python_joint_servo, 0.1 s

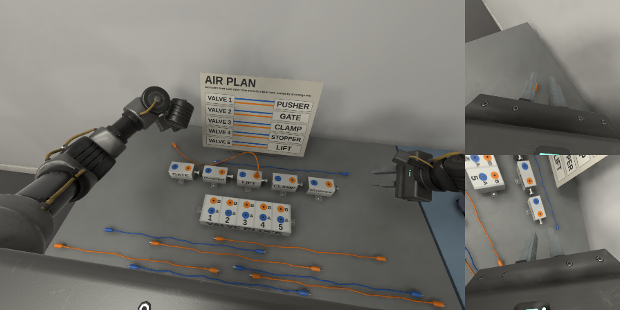R joints 86 72 -99 127 -50 -17 -132, 470 -345 244, 42 28 -86, 91 -9 41, 22. L joints 49 24 -45 74 -66 -86 -40, 676 342 164, 49 52 -71, 73 -68 0, 22. Torso joints 885. Base. Camera 123 10 752, 59 8 -81, 14 -99 0
right.servo_j([1.498, 1.263, -1.733, 2.211, -0.874, -0.304, -2.301])
right.gripper.move(0.022)
left.servo_j([0.862, 0.421, -0.777, 1.292, -1.152, -1.505, -0.695])
left.gripper.move(0.022)
torso.move(0.885)
base.move(0.000, 0.000, 0.000)

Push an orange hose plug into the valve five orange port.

right.servo_j([1.499, 1.263, -1.732, 2.211, -0.875, -0.304, -2.300])
left.servo_j([0.798, 0.402, -0.761, 1.333, -1.109, -1.549, -0.716])
